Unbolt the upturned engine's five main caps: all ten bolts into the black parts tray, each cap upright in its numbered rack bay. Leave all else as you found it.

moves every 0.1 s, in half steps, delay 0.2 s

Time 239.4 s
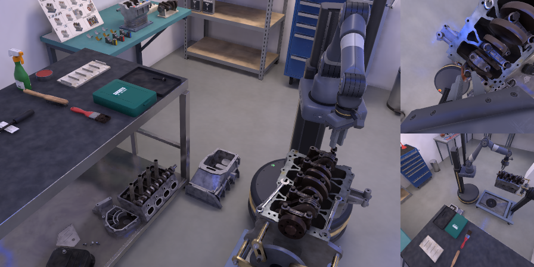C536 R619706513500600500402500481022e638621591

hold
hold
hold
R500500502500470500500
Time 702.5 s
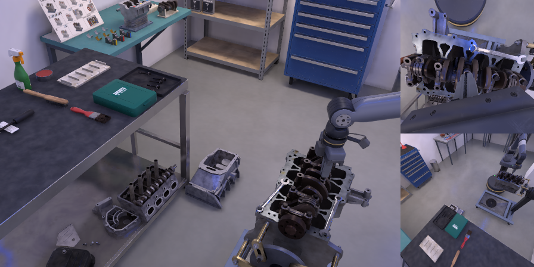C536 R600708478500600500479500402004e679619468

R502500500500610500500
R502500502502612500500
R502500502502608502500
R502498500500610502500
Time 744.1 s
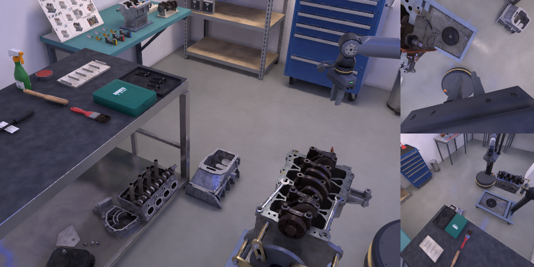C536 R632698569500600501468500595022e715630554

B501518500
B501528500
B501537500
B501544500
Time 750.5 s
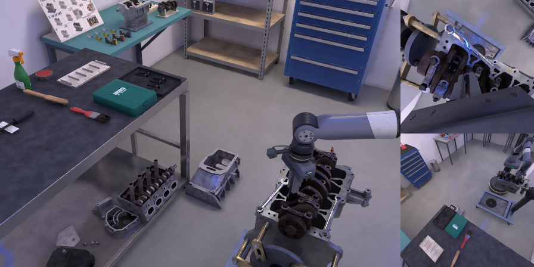C536 R575715468501600500466500594013e655633454

R502498502500452502500
R502498502500452502500
R502498502500452500500
R502498502500454500500
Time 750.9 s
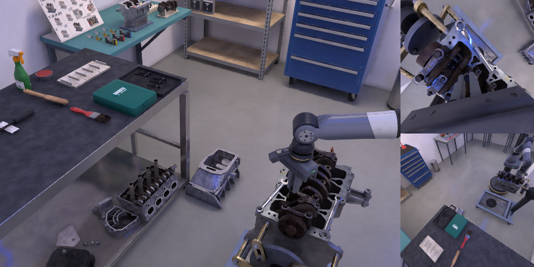C536 R575715468500600500437500577013e655633454

R502498502500472500500
R502498502500490500500
hold
hold
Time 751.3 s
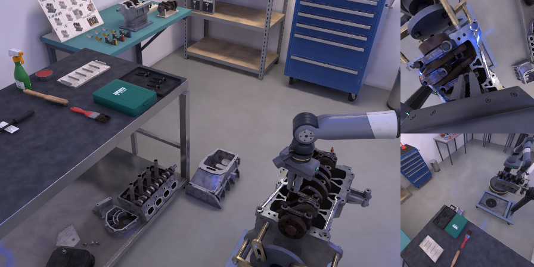C536 R575715468500600500425500566013e655633454

R502498502500456500500
R504498503500414500500
R504498503500398500500
R504498503500394500500
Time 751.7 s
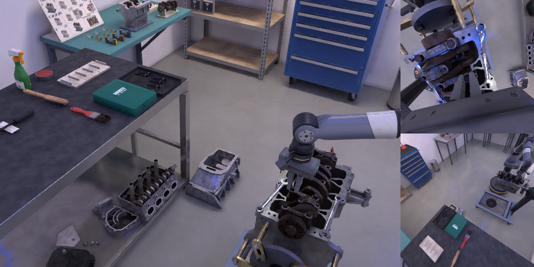C536 R575715468500600500405500531013e655633454

R502498502500394500500
R502498502500396500500
R502498502500396500500
R502498502500396500500
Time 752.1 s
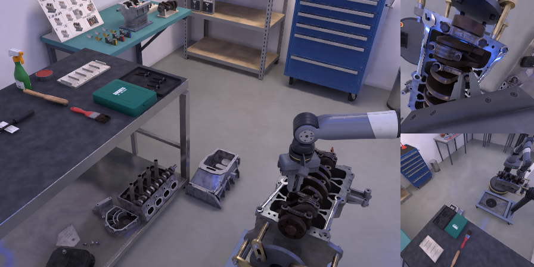C536 R575715468500600500407500464013e655633454

R502498502500396500500
R502498502500394500500
R502498502500396500500
R502498502500396500500
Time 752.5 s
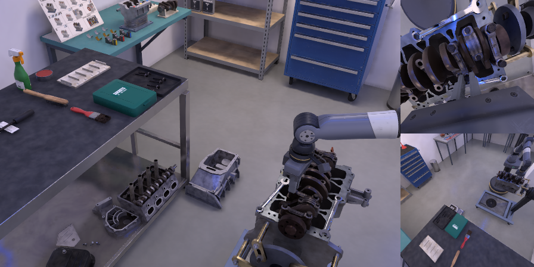C536 R575715468500600500458500409013e655633454

R500498502500394500500
R500498502500394500500
R500498502500396500500
R500498502500396500500
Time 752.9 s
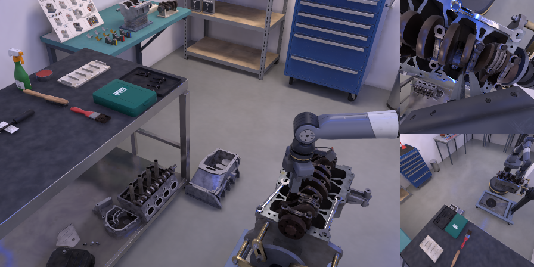C536 R575715468500600500534500406013e655633454

R500498500500394500500
R500498500500396500500
R500498500500396500500
R500498500500396500500
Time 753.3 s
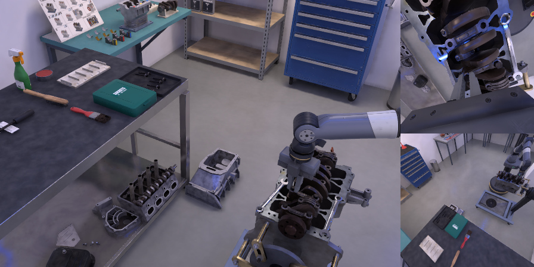C536 R575715468500600500590500456013e655633454

R502498500500396500500
R502498500500394500500
R502498500500396500500
R502498500500396500500
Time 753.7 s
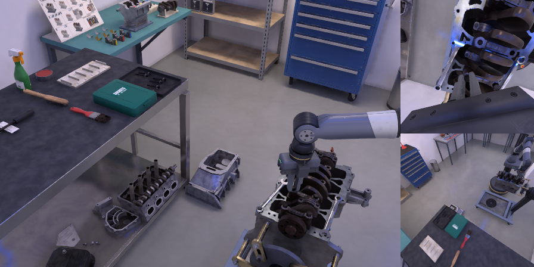C536 R575715468500600500595500532013e655633454

R502498500500398500500
R502498500500404500500
R502498500500438500500
hold
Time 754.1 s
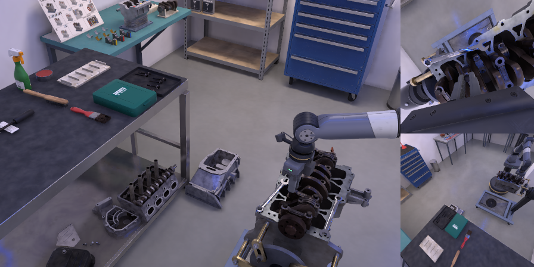C536 R575715468500600500542500591013e655633454

hold
hold
R502498500500500500515
R502498500500500500509
hold
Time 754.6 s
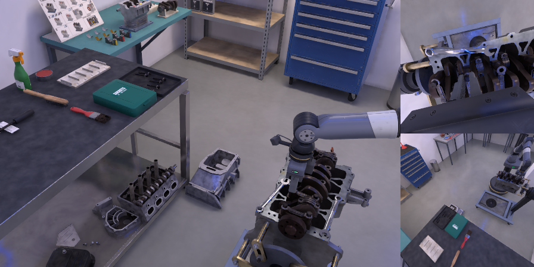C536 R575715468500600500539500592013e655633454

hold
R504498501500524500500
R504498501500566500500
R504498501500598500500
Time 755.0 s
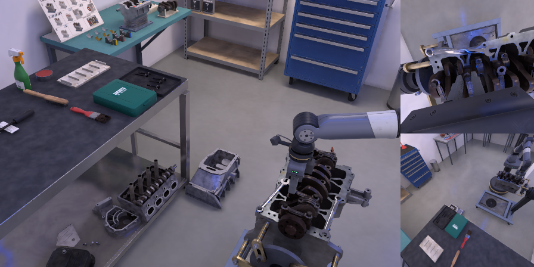C536 R575715468500600500540500592022e655633454

R504498501500606500500
R504498501500608500500
R502498500500608500500
R502498500500608500500
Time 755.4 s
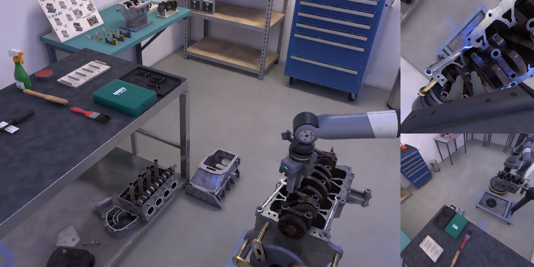C536 R575715468500600500594500535022e655633454

R502498500500606500500
R502498500500608500500
R502498500500608500500
R502498500500608500500
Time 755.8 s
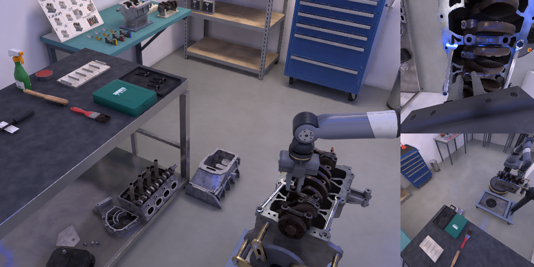C536 R575715468501600500590499456022e655633454

R502498500502608500500
R504498501502606500500
R504498501500608502500
R502498502500608502500
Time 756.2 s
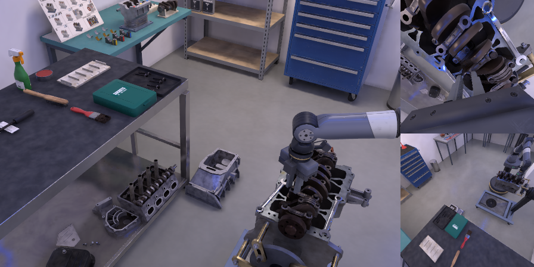C536 R575715468501600500540500408022e655633454

R502498502500608500500
R502498500500606500500
R504498501500606500500
R504498501500608500500
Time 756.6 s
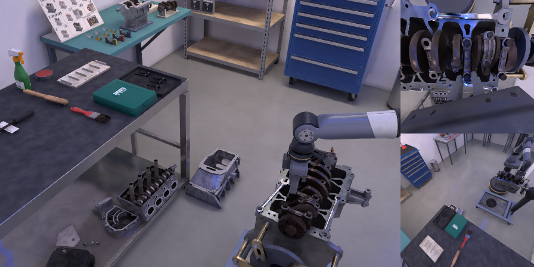C536 R575715468500600500462500408022e655633454

R504498501500608500500
R502498500500610502500
R502498500500608502500
R504498501500608500500
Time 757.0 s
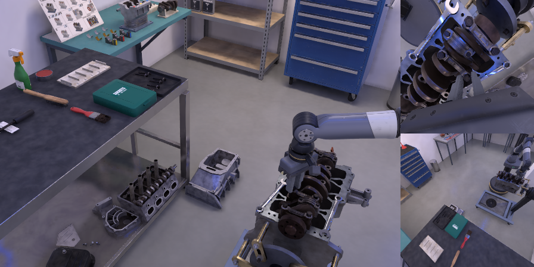C536 R575715468500600500404500473022e655633455

R504498501500608500500
R502498500500606500500
R502498500500608500500
R502498500502584500500
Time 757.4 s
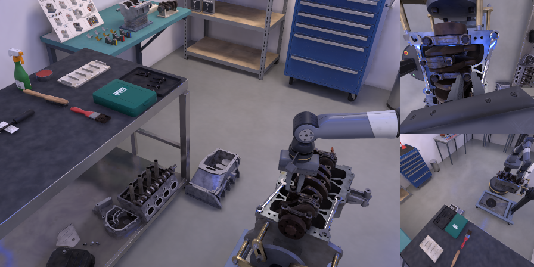C536 R575715468500600500409500542022e655633455

R502498500502542500500
hold
hold
R504498501500500500478
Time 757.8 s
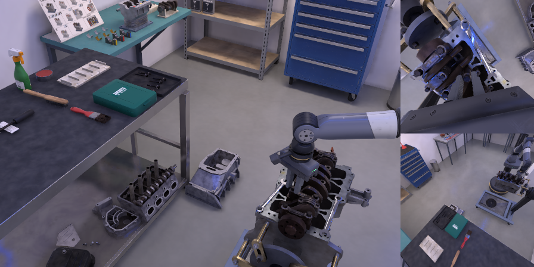C536 R575715468501600500440500580022e655633454

hold
hold
hold
hold
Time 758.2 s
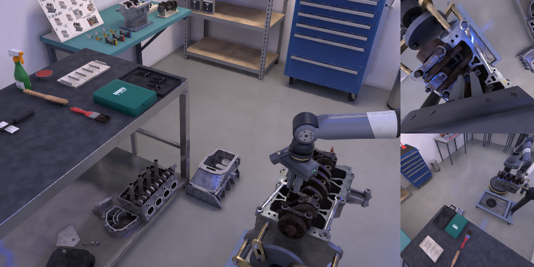C536 R575715468501600500440500580013e655633454

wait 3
R502498502500454502500
R502498502498410502500
R502498502500392500500
R502498502500392500500
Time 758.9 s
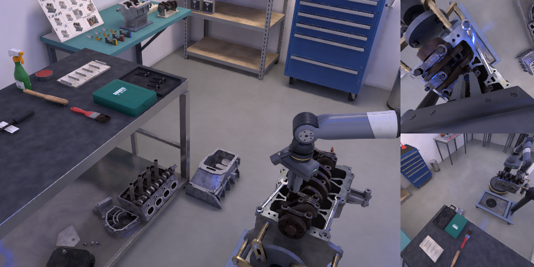C536 R575715468500600500423500564013e655633454

R502498502500392500500
R502498502500392500500
R502498502500392500500
R502498502500392500500
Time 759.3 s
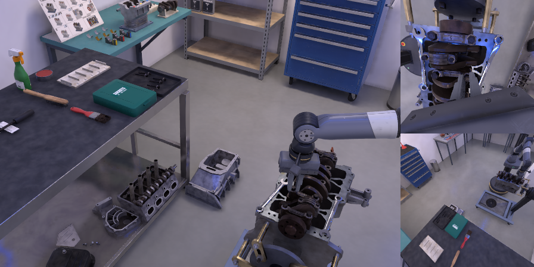C536 R575715468500600500401500489013e655633454

R502498502500392500500
R502498502500392500500
R502498502500392500500
R502498502500392500500
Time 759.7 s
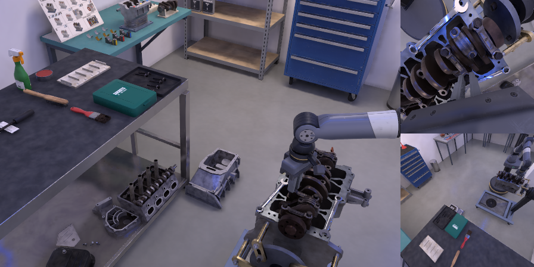C536 R575715468500600500439500421013e655633454

R502498502500392500500
R500498502500390500500
R500498502500392498500
R500498502500390500500
